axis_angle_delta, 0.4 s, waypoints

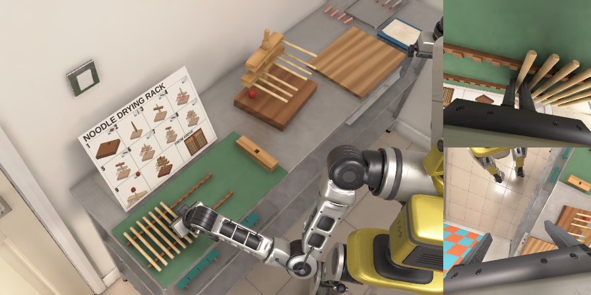R 340 29 445, 0 0 -100, 0 100 0, 110. L 11 658 29, 33 47 -82, -82 57 0, 9. Base. Camera -570 426 1253, 58 10 -81, 17 -99 0

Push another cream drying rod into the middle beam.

right position: 0.0 0.0 0.0
left position: 0.3 -0.2 1.9; gripper: 0.0
base: 0.0 0.0 0.0
